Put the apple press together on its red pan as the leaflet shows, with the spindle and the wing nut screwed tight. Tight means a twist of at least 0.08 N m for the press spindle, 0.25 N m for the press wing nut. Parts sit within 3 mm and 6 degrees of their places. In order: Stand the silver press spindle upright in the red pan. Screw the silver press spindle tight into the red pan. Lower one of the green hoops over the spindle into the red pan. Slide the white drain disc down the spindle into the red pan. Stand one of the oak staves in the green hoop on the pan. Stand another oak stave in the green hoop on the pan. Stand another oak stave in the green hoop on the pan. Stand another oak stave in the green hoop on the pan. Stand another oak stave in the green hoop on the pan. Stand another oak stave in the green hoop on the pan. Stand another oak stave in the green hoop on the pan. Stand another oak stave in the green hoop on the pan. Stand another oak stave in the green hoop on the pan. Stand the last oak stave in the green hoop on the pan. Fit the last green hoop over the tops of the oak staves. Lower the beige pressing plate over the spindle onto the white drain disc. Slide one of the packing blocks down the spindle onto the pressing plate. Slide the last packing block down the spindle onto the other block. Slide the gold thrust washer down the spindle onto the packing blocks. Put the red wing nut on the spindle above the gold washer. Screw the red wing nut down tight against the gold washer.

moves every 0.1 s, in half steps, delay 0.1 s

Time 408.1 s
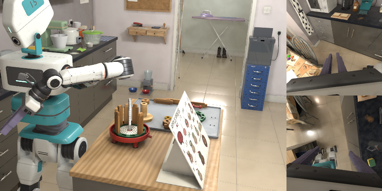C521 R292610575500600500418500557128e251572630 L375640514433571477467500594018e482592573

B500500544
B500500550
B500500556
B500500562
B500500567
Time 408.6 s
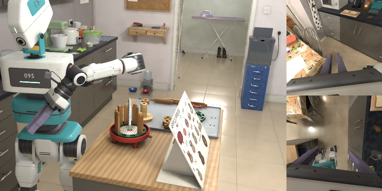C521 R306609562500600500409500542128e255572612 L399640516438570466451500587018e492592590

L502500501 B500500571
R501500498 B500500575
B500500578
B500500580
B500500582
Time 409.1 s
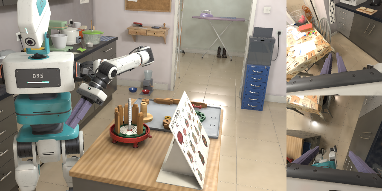C521 R333610547500600500401500515128e269572582 L434640529450570450429499570018e503593625

B500500583
B500500583
B500500583
B500500582
B500500579
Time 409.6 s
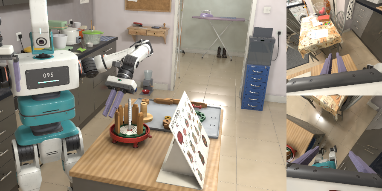C521 R366610540500600500401500484128e295572553 L468640555468570437410499544018e503593668

B500500576
L500500500 B500500573
B500500570
B500500565
B500500560
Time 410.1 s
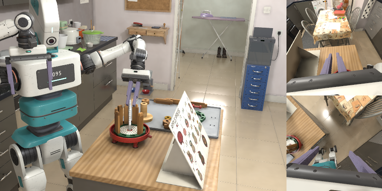C521 R396609543500600500410500457128e325572535 L490640585487570430402499518018e492593704

B500500554
B500500548
R497500501 L499500497 B500500541
B500500534
B500500527
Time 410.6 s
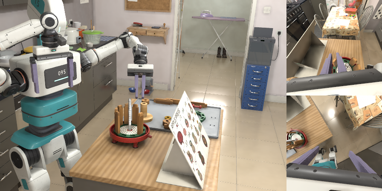C521 R414610550500600500419500441128e347572528 L499640608500570429400499499018e479593727

B500500519
B500500511
R499500497 L499500497
hold
hold
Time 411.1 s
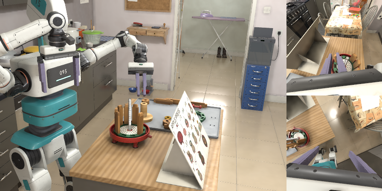C521 R419609552500600500422500437128e355572527 L501640614504570429400499494018e473592733

hold
L502496501
L504480505504504493500
L507458508508510486500
L514434512512518477500
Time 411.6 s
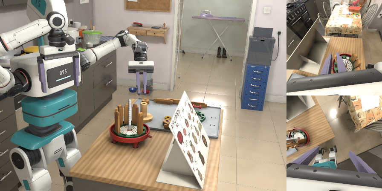C521 R419609551500600500422500437128e355573527 L501637615505572430400503497018e473592733

L520418518519524469500
L524420522522528464500
L525432525523530462500
L529450527524532463500
L531464526526532464503
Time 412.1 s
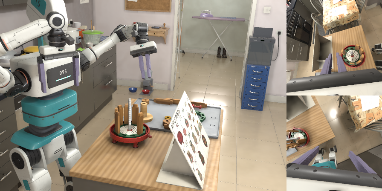C521 R419609551500600500422500437128e355573527 L508616621513582444410534528018e472581726

L531480526525532466500
L531492526525532466500e494482486
L531502528525534466495e494484490
L532512529527534467500
L533522527527532467500
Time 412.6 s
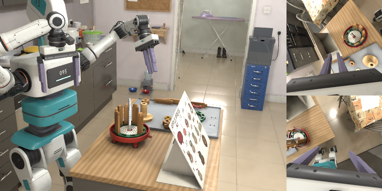C521 R419609551500600500422500437128e355573527 L516614628524587458435547560021e471577723

L533530527529534468505
L533538527529534468514
L533550527529534470500
L533568527529532470500
L534582525529532470487
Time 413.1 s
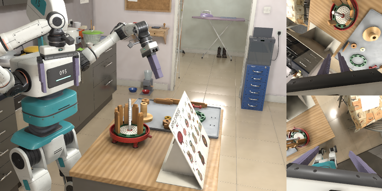C521 R419609551500600500422500437128e355573527 L526627636540588473476538589031e473580724

L532598524530532473500e510524510
L530610521527528476500e516536509
L523616517525524479500e523548503
L521616516521522482500e527564505
L518614512517518484500
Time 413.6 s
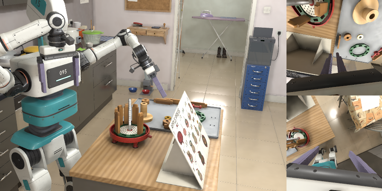C521 R419609551500600500422500437128e355573527 L532653641552584483504518598017e476588725

L516614513517516486500e522558496
L513608509516514488500e521552491
L511598508513512489500e518550487
L509574505509508491500e514544491
L505550503505506496500
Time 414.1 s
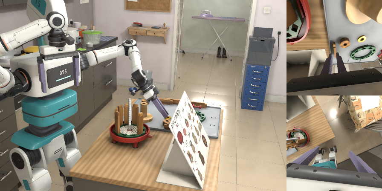C521 R419609551500600500422500437128e355573527 L536682644559580487519502598017e483603723

L504524502
L501506503501502498500
hold
hold
L500500500
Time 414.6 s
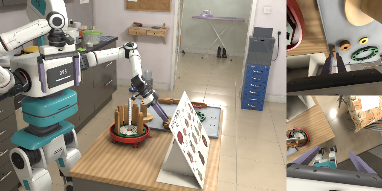C521 R419609551500600500422500437128e355573527 L537687645560579487521500598017e484608723

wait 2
L497518501500500500505
L496534503
L496542503
L499538502500500500483
L500522500
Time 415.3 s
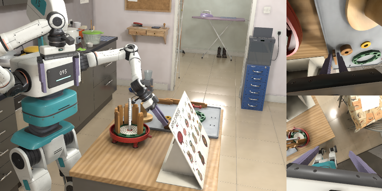C521 R419609551500600500422500437128e355573527 L536694645560579487521500598022e484610722

L500506500
hold
hold
hold
L500478500
L498456499499500502500
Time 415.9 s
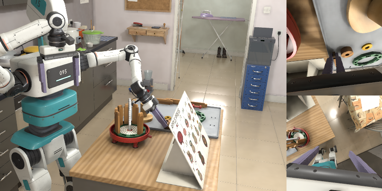C521 R419609551500600500422500437128e355573527 L536695645560579487521500598011e485611721

L492438494489494508500e489474517
L486432488477486513500
L478438481469478520500
L474450477463474526500
L473456474461474527500
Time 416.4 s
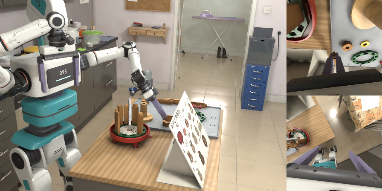C521 R419609551500600500422500437128e355573527 L533680643555582481511516598011e481607727

L473458474463472528500
L473458474463472530500
L473460474465472531500e491492513
L473462474467472532500
L473464474469472533500
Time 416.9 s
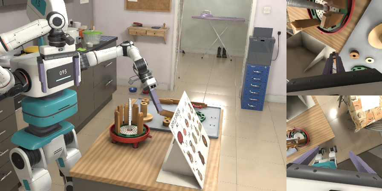C521 R419609551500600500422500437128e355573527 L526669635539584463477548585011e478606732

L473468474469472536500
L471470473469474536500
L473470474471474537500
L472470476472472539500
L470474475474474540500
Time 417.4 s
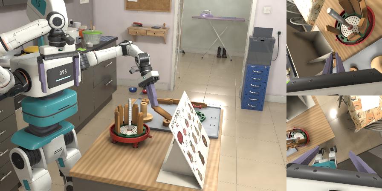C521 R419609551500600500422500437128e355573527 L518660628523582447440555558011e477607735

L472478476476474541500
L473480474477476542500
L472480476477476542500
L472482476478476545500
L472484476480478546500
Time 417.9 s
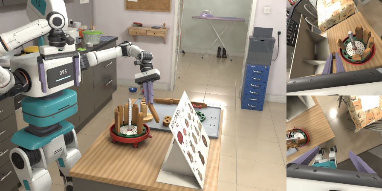C521 R419609551500600500422500437128e355573527 L511653621507574433411535528011e476609736

L474490477483480545500e500502500
L477498479485482540500
L483514486489488526500
L489530494495496513500
L496522498
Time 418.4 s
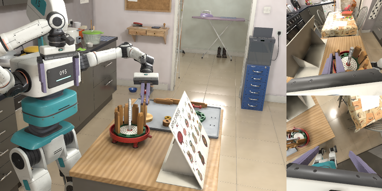C521 R419609551500600500422500437128e355573527 L504652616495562422400502508011e476611737

L501508498
hold
hold
hold
L500502500
L501506503
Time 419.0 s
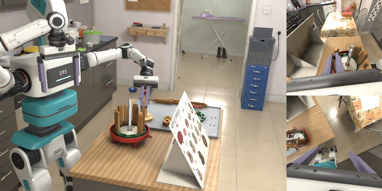C521 R419609551500600500422500437128e355573527 L504655615494562422400500508011e477612736

L501510503497498501500
L501512503
L502510501500500500500
L500510500
L500510500
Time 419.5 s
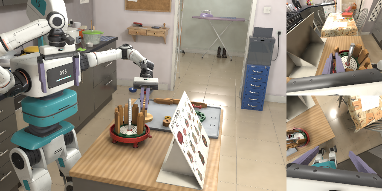C521 R419609551500600500422500437128e355573527 L504658616494561421400500508011e476613737

L500510500
L502510501
L500510500
L500510500
L500510500
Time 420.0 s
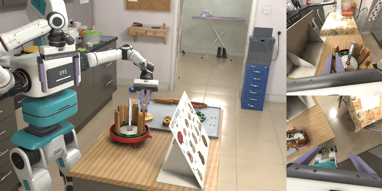C521 R419609551500600500422500437128e355573527 L504661616494561421400500508011e476614737

L500510500
L500508500
hold
hold
L500500500500500500500
hold
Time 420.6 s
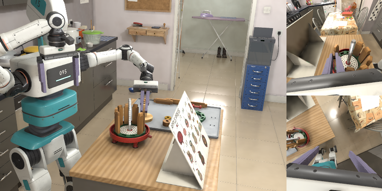C521 R419609551500600500422500437128e355573527 L504662616494561421400500508011e476614737

hold
hold
L501502498500500500514
L500500500500500500507
hold
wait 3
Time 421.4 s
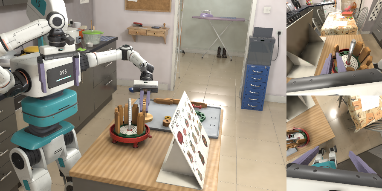C521 R419609551500600500422500437128e355573527 L504662616494561421400500508025e476614737

hold
L503486504
L503466511
L516460534505504487500
L534464559509510471500
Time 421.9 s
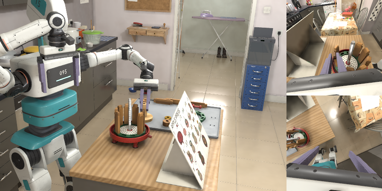C521 R419609551500600500422500437128e355573527 L505658617494561421400500508018e476614738

L551482578513514459500
L560502587516518454500
L563512590518520450500
L564516591520522450505
L564518591522522451500
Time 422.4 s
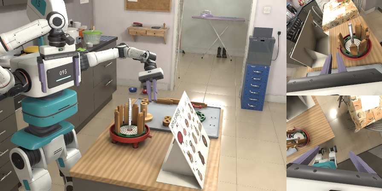C521 R419609551500600500422500437128e355573527 L519655640510571430411539526018e467615748

L564520591521520452500
L564522591523522453500
L564524591527522453497
L564526591527522453500
L564526591528522456500
